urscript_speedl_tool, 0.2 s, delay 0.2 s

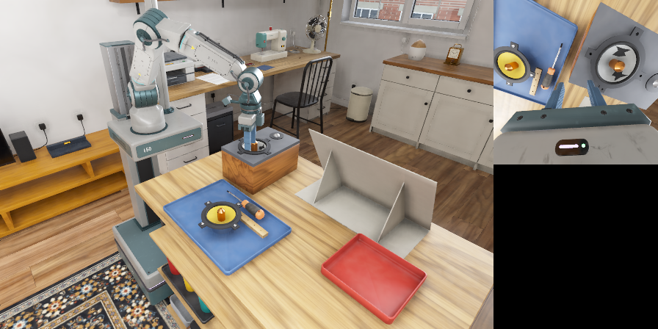R 11 507 953, 0 100 0, 33 0 94, 44. Base. Camera 718, 0 53 85, 100 0 0

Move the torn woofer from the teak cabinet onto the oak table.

speedl(in_tool([0.027, 0.148, 0.000, -0.01, 0.01, 0.11]), a=5)
rq_move(153)
set_base([0.000, 0.000, 0.00])
